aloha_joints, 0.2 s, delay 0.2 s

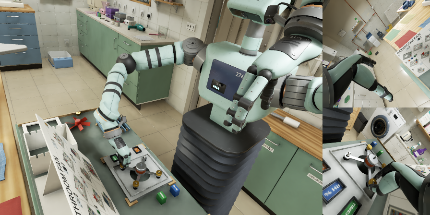R joints 63 48 -77 84 125 -55 -46, 465 -115 903, 0 -1 -100, -4 100 -1, 6, tips 14 27 104, 14 54 105, 6 37 55. L joints 106 74 -62 90 124 -110 76, 510 268 1368, 0 0 -100, -100 0 0, 81, tips 13 10 103, 18 -89 104, 3 -90 105. Torso joints 335. Base. Camera 797 367 1512, -62 -60 -51, -75 65 14
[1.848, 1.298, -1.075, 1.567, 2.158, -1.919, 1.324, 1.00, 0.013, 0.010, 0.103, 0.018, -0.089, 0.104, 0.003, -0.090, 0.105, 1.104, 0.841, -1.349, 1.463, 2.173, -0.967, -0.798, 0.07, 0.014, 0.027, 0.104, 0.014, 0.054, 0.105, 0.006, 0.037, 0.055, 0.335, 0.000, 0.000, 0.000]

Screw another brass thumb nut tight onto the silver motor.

[1.850, 1.295, -1.076, 1.564, 2.158, -1.921, 1.326, 1.00, 0.013, 0.010, 0.103, 0.018, -0.089, 0.104, 0.003, -0.090, 0.105, 1.199, 0.946, -1.559, 1.685, 1.615, -0.554, -0.037, 0.00, 0.015, 0.048, 0.096, 0.017, 0.031, 0.096, 0.006, 0.038, 0.053, 0.335, 0.000, 0.000, 0.000]
